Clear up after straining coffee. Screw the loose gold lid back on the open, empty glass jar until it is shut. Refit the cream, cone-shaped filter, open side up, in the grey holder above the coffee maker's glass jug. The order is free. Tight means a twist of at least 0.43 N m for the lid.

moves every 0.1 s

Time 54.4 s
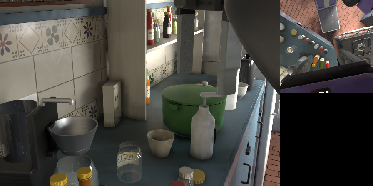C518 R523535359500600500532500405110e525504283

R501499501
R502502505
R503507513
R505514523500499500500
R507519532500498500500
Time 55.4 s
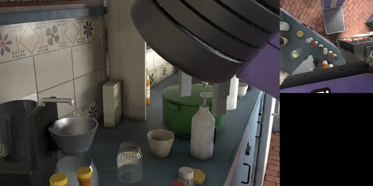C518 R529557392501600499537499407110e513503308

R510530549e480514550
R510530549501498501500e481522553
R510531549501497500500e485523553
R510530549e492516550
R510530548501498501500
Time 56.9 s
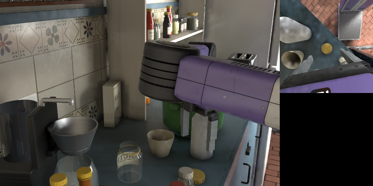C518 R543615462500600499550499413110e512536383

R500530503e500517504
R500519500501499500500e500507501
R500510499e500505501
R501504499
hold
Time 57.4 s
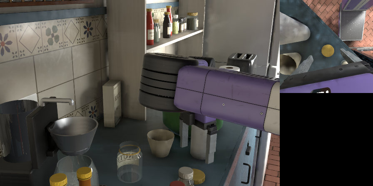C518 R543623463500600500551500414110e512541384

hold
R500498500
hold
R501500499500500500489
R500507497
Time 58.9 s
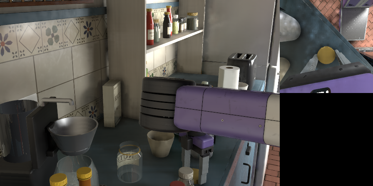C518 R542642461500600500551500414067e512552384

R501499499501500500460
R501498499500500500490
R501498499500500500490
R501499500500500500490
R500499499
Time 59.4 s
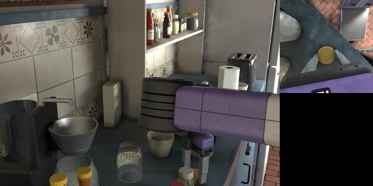C518 R542642461500600500551500414067e512552384

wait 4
R501498499
R502497499
hold
hold
R500497499
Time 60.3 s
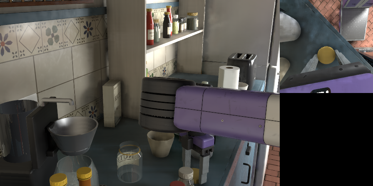C518 R542642461500600500551500414067e512552384

R500490499500499500500
R501480499500498500500
R501470500500497500500e498482498
R500462499500497500500
R500454499500496500500
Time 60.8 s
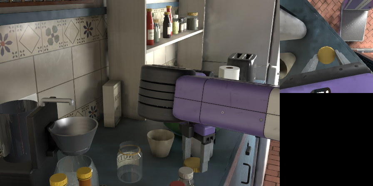C518 R542630461500600500554500416067e511545383

R499449499500495500500e500469496
R491448500499493500500
R481453500499491500500
R466468501500490500500
R453484502500489500500e496495491
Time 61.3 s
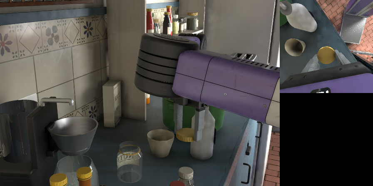C518 R533605461500600500566500425067e510532379

R447496502500488500500e496500492
R446501502500488501500e497504495
R447502502500489501500e499505499
R451502502500490501500e501504502
R458502502500491501500
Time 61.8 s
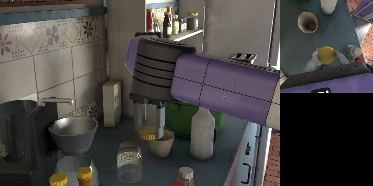C518 R503605463501600499581499441067e510534378

R465501501500493501500
R476500500501495501500
R486500500501497501500
R493499500500498501500
R498499500
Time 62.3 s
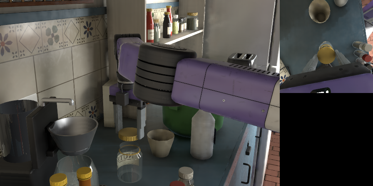C518 R491606463500600500586500448067e510536380

hold
hold
hold
R501502499
R500508499
R500513499
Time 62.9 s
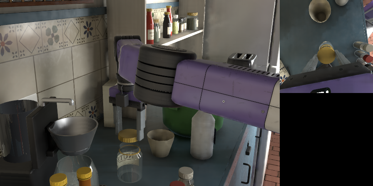C518 R491608463500600500586500448067e510538380

R501514500
R501511500
R501508499
R501505499
R501505499
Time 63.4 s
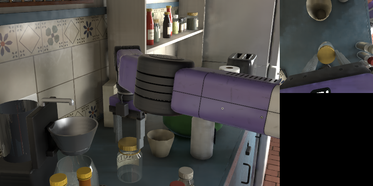C518 R491615463500600500586500449067e510541380

R501505499
R501505499
R501505499500509500500
R501508499500524500500
R501511499500534500500
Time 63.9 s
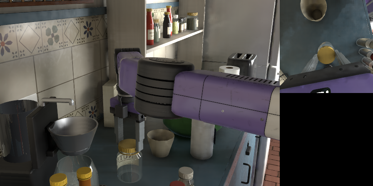C518 R491616463500600500576500435067e510543380

R501514499500539500500
R501517499500541500500
R501519499501541500500
R500520499501541500500
R500520500500541500500
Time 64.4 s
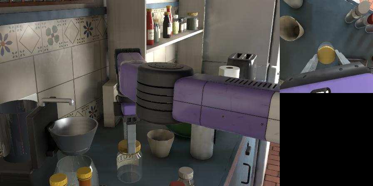C518 R491616463500600500510500401067e510546381

R501521500501541500500
R501521500501541500500
R500521500501541500500
R500521500501541500500
R501521500501542500500
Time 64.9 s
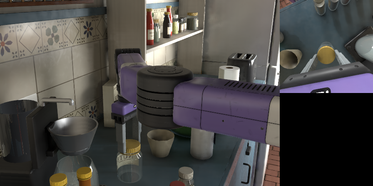C518 R491617463500600499438499422067e510547381

R501522500501542500500
R501522500501541499500
R501521500500541499500
R501521500500541499500
R501521500500541499500
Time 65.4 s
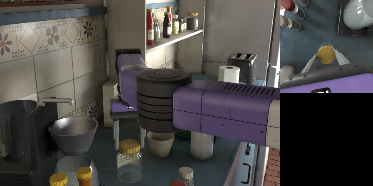C518 R491617463499600500401499489067e510549381

R501521500500541499500
R501521499500541499500
R501522499500541500500
R501522500500541500500
R501522500500541499500
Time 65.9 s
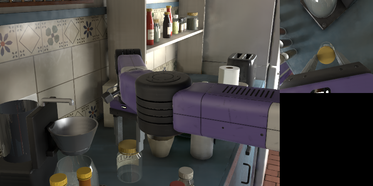C518 R491617463499600500421500562067e510550380

R501522499500542500500
R501522499500542500500
R501522499500541500500
R501522500500541500500
R501522499500541500500
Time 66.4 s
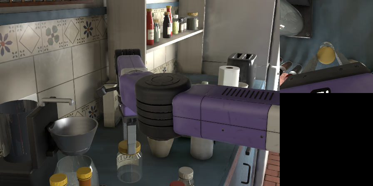C518 R491617463500600500488500599067e510551380

R501522499500540500500
R501522499500539500500
R501522499500535500500
R501523499500528500500
R501523499500520500500
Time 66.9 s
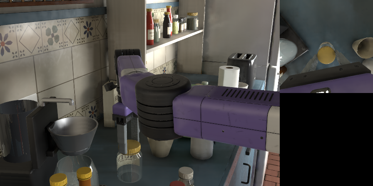C518 R491617463500600500550500587067e510552381

hold
hold
hold
R501516498
R501510498
R501506499
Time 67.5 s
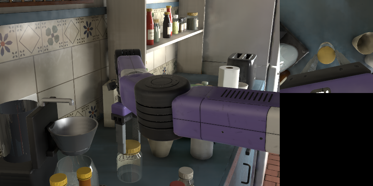C518 R491617463500600500556500583067e510552380

R501503499500502500520
hold
R501502499
hold
R501497499500500500504
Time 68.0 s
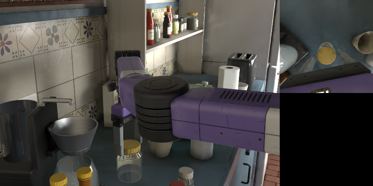C518 R491618463500600500557500582087e510553380

R501490499e500493501
R502481500500500500508e500488500
R505471502502502501500e497483497
R509466506506505502504
R518470515513510504500
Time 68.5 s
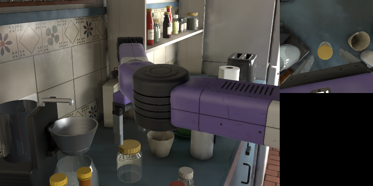C518 R493606465498600504560498580103e509546378

R528480522518515507503
R533487526520517510500
R534491527521517511500
R533494527521516513500e494513483
R531498527520516514504e496515487
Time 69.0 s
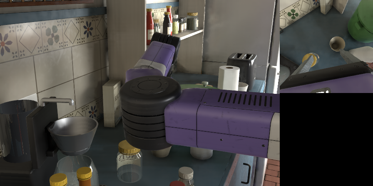C518 R509600479486590542583487554106e504550367

R528505527520515515500e498520491
R522513526519513515500e500528493
R515519523515511513500
R508524518511508510500
R502521511507504507500
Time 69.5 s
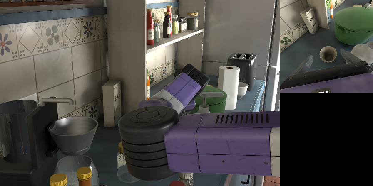C518 R520608493479568570595497530110e505564365

R499515505504502504500
R499508502
R499503500501500501500
R500500500
hold
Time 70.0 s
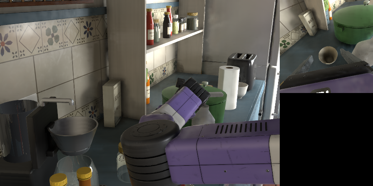C518 R519612494478564574596500528110e505568364

hold
hold
R500503502
R499509506
R499514510
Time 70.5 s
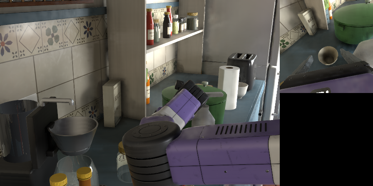C518 R519615496478564573596500528110e506569365

R498517512
R497517512
R498516511
R499514509
R498511507
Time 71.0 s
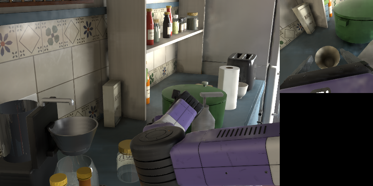C518 R517625503478564573596500528110e509574370

R499508505
R500505503500500500476
R500502502
R500500501
hold
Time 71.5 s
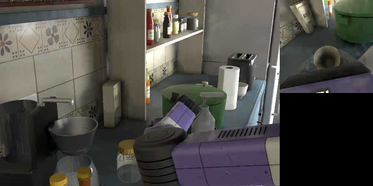C518 R517627504478564573596500528095e511575372

hold
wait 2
R501489499
R501478499
R500465499
R499456496500499499500
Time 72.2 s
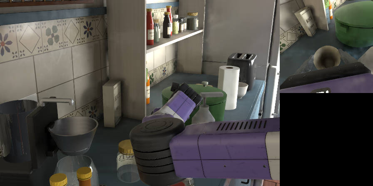C518 R516616504478564573596500529095e509570372

R496451487498496496500
R493451477495493492500
R489458466493489489500
R485466458492485488500
R484472455491484487500
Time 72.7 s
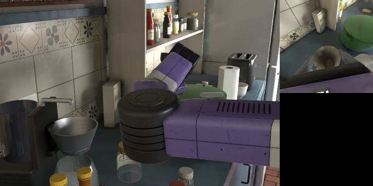C518 R510594487477575562587488548095e504555365

R484475454490483487500
R483476453490482489500
R483476453491481490500
R483476453491481490500e497474484
R483475452490481491500
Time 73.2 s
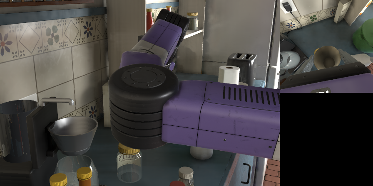C518 R501581462476589539562483577095e501542355

R483475452490480492500
R484475453491479493500
R483475453491479494500
R482475453490479495500e502475485
R478476455490480494500e505465484
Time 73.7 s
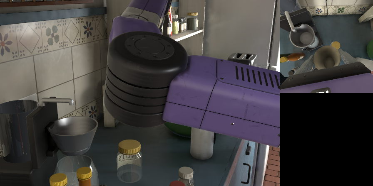C518 R491568436477596515526492596095e501530346

R474478458491481492500e506468487
R472483468492485490500e504484497
R472489480494491489500e504489505
R479494491497496490500e504489508
R486497497499498494500e503493507
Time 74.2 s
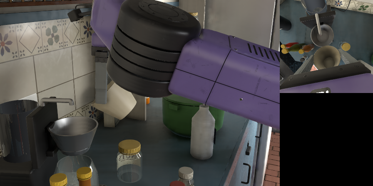C518 R477561424494600501506500600095e503519345

R493498500500500497500e501497505
R498499500500500499500
hold
hold
hold
R497499499500501500500
